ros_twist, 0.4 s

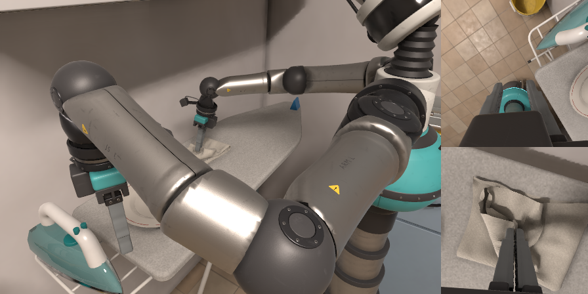R 581 -47 914, 22 9 -97, 20 -98 -4, 2. L 292 472 1098, 1 0 -100, 90 -45 0, 36. Camera -26 641 1435, 52 -70 -50, -81 -58 -3

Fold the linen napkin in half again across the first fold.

right_twist: {linear: {x: -0.002, y: 0.005, z: 0.003}, angular: {x: -0.02, y: 0.01, z: 0.07}}
right_gripper: {position: 0.000}
left_twist: {linear: {x: 0.000, y: 0.000, z: 0.000}, angular: {x: 0.00, y: 0.00, z: 0.00}}
left_gripper: {position: 0.036}
